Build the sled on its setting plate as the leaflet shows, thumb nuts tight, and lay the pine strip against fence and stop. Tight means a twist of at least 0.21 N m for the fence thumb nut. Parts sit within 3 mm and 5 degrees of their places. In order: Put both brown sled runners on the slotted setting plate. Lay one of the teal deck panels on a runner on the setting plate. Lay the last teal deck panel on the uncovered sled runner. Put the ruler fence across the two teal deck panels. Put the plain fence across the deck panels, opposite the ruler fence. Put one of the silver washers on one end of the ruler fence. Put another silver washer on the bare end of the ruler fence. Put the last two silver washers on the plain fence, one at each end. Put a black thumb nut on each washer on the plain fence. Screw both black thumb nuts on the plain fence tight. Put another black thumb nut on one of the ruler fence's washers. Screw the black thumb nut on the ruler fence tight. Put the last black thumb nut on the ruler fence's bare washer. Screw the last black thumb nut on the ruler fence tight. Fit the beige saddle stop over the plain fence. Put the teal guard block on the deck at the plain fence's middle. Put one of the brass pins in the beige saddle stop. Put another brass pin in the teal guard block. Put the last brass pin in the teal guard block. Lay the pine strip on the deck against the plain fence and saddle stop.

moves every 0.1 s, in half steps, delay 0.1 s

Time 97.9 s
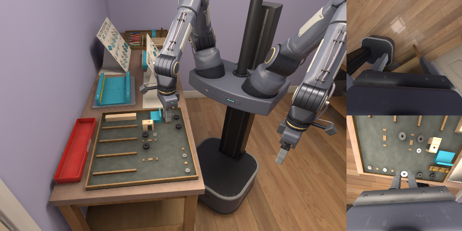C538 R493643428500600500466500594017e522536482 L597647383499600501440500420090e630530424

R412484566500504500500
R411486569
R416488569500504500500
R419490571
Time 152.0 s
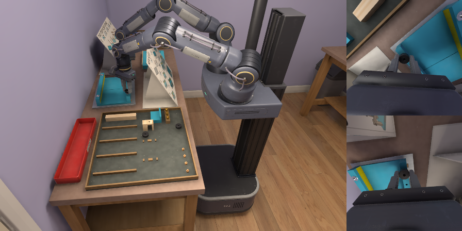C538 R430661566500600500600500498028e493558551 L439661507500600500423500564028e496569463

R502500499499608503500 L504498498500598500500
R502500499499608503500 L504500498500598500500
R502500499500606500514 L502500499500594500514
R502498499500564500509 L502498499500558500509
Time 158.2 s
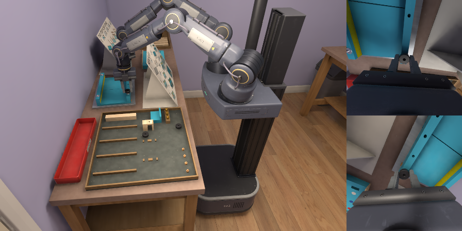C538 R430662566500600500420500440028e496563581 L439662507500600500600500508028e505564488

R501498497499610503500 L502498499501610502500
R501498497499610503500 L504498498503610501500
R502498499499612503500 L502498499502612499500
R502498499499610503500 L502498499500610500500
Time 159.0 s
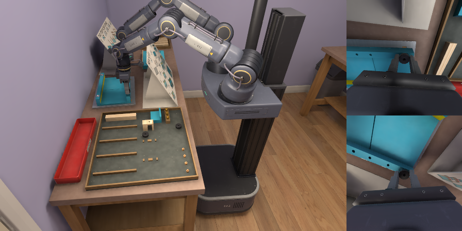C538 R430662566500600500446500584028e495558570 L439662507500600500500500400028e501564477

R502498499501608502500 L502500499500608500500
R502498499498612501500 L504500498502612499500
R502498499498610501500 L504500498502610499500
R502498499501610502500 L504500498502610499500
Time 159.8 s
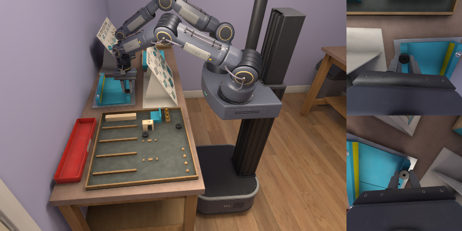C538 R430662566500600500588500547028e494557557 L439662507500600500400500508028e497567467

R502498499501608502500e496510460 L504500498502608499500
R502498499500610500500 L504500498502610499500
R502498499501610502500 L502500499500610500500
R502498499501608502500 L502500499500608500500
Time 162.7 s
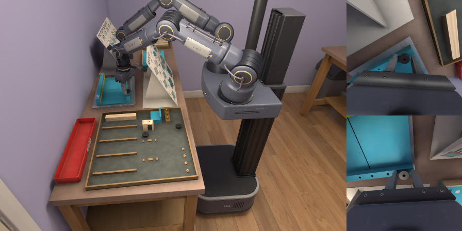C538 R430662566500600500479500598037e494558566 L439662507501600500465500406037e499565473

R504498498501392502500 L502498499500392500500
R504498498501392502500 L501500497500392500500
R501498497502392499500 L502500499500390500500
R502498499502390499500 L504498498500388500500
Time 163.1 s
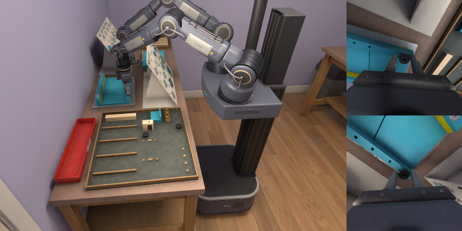C538 R430662566499600500414499552037e495558572 L439662507501600500545500410037e501564478

R502498499500392500500 L502498499498392501500
R502498499500390500500 L503498496498390501500
R501498497501390502500 L504498498501392502500
R503498496501392502500 L502498499501392502500
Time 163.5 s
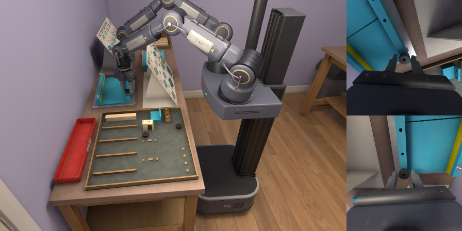C538 R430662566500600500404500472037e496561578 L439662507500600499596499472037e504564484

R504498498502392499500 L501498497500392500500
R502498499502392499500 L502498499500392500500
R502498499500390500500 L503500496500390500500
R504498498500398500500 L504498498500398500500
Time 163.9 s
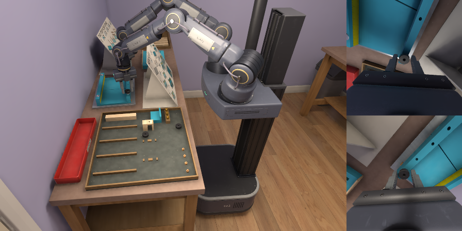C538 R430662566500600500455500411037e496564583 L439662507500600500586500552037e506565489

R504498498500438500500 L504498498500438500500
R503498496500478500500
hold
R502498499501500502483 L501498497500500500483
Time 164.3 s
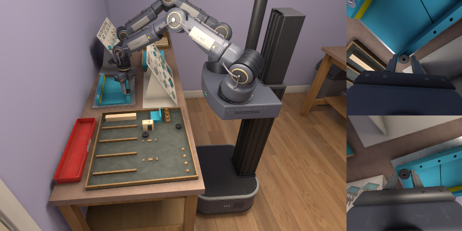C538 R430662566500600500492500400037e497565586 L440662507501600500560500580037e507565492

R502498499
hold
hold
hold
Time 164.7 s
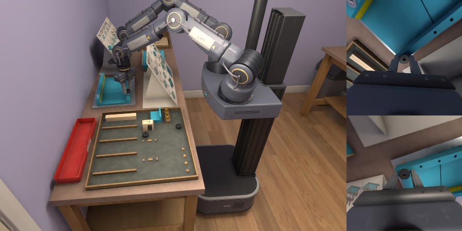C538 R430662566499600500492500400035e497565586 L439662507501600500560500580029e507566492

hold
hold
hold
R502498499500546500500 L502500499501546502500
R502498499500592500500 L502500499501592502500
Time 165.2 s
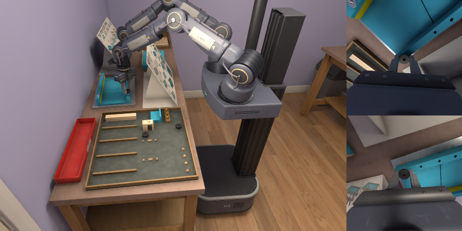C538 R430662566499600500488500401028e497565586 L439662507501600500563500578028e507566492

R501498497500610500500 L502500499500608500500
R501498497498608501500 L502500499500608500500
R501498497498610501500 L502500499503610501500
R502498499498610501500 L504500498503610501500
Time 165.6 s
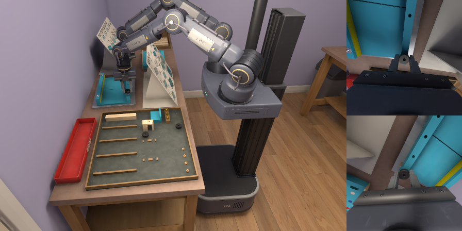C538 R430662566500600500420500440028e496563581 L439662507501600499600500508028e505565488

R503498496501610502500 L502500499501610502500
R501498497501610502500 L502500499500610500500
R502498499499610503500 L502500499502610499500
R502498499499610503500 L502500499502610499500
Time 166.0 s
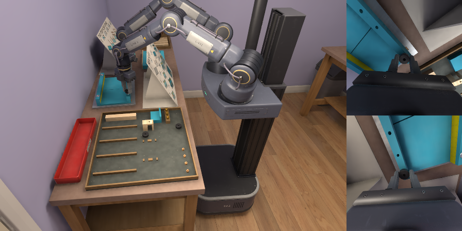C538 R430662566500600501402500517028e495560576 L439662507500600499574499433028e503564482

R502498499501610502500 L502500499502612499500
R502498499501608502500 L504500498502608499500
R502498499499608503500 L504500498502608499500
R502498499499610503500 L504500498500610500500
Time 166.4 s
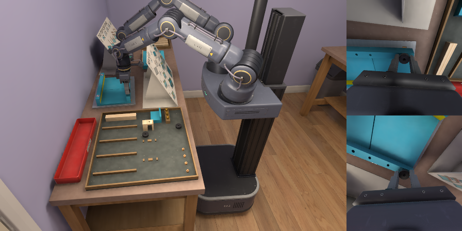C538 R430662566500600500446500584028e495558570 L439662507500600500500500400028e501564477

R502498499500608500500 L504500498500608500500
R502498499500610500500 L504500498502610499500
R502498499501610502500 L502500499502610499500
R502498499500608500500 L502500499500608500500
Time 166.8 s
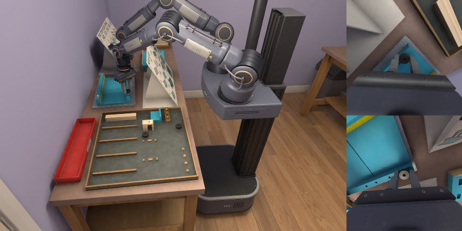C538 R430662566500600500525500597028e494557564 L439662507500600500427500432028e499565471

R502500499500610500500e494506461 L502500499500608500500
R502500499500608500500 L504500498500608500500
R502500499501608502500 L504500498502610499500
R502500499501610502500 L504500498499610498500
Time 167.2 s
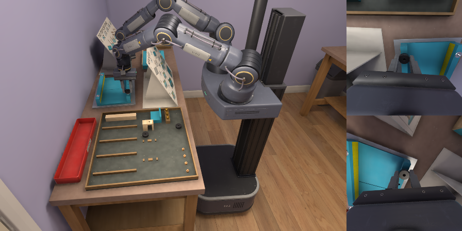C538 R430662566500600500588500547028e493558556 L439662507500600500400500507028e497567467

R502500499500610500500 L502500499500610500500
R502500499499610503500 L502500499500612500500
R502500499501610502500 L502500499500610500500
R502500499501612502500 L502500499500610500500
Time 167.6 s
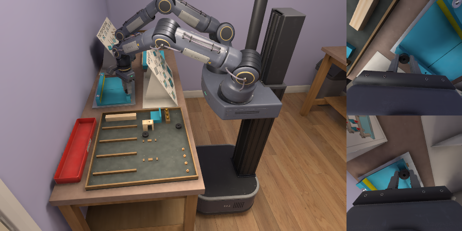C538 R430662566500600500595500468028e493559550 L439662507500600500437500578028e495570463

R503500501499610503500 L502500499500610500500
R503500501498604501515 L502500499500604500514
R502500499500564500509 L502500499500564500509
L502500499500524500500
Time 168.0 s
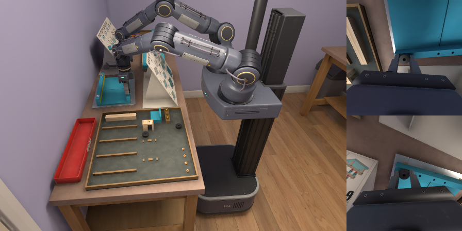C538 R430662566500600500546500411028e492561544 L439662507500600499508501600028e494572460

R502500499501502502500
L502498499
R502496499
hold
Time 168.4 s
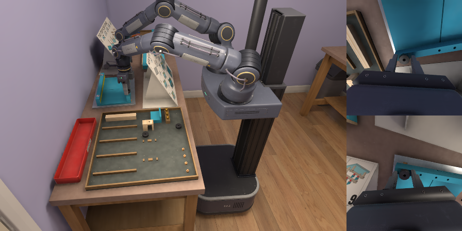C538 R430663566499600500543500410037e492561542 L439662507500600499513501599037e494573459

hold
hold
R502498499500458500500 L502498499500454500500
R502498499502418499500 L502498499500408500500
R503498501502402499500 L502498499501392502500
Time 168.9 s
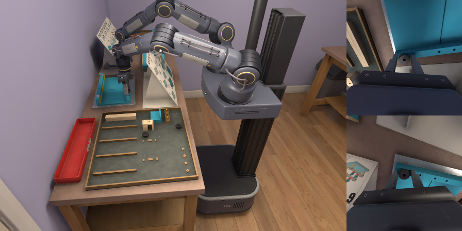C538 R430662566499600500554500416037e492561544 L439662507501600499499501600037e494572460

R504498498500400500500 L502498499501390502500
R504498498500400500500 L504498498500388500500
R502498499500402500500 L504500498500392500500
R502498499500400500500 L502498499500390500500
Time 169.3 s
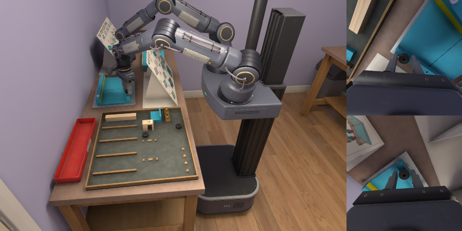C538 R430662566500600500596501473037e493559549 L439662507500600500427500568037e496569463

R502498499500400500500 L502498499500390500500
R502498499502400499500 L502498499500392500500
R502498499501400502500 L504498498500390500500
R504498498500402500500 L502498499500390500500
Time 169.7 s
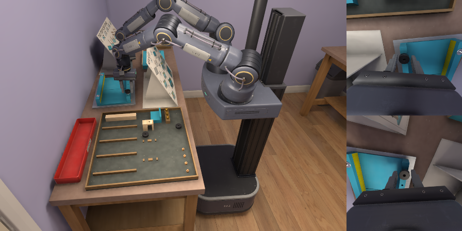C538 R430662566500600500588500547037e493558556 L439662507500600500400500492037e497567467

R504498498502402499500 L502498499500392500500
R502498499502400499500 L502498499500390500500
R502498499500402500500 L504498498500392500500
R502498499500400500500 L504498498500390500500
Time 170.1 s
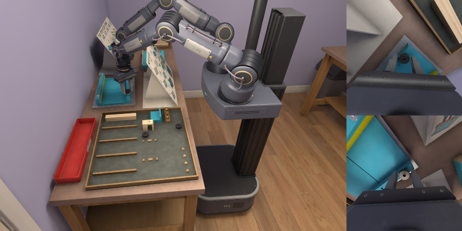C538 R430662566500600501534500594037e494557562 L439662507500600500437500422037e499565472

R502498499500400500500 L504500498500390500500
R504498498502402499500 L502500499500392500500
R504498498502402499500 L502498499500392500500
R502498499500400500500 L501498497500390500500
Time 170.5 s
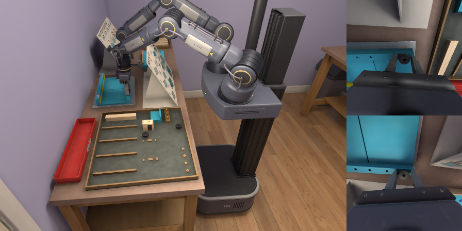C538 R430662566500600500461500592037e495558568 L439662507500600500515500401037e501564478

R502498499500402500500 L502498499500390500500
R501498497501402502500 L504500498500390500500
R503498496500400500500 L504498498501392502500
R504498498500402500500 L503498496501394502500
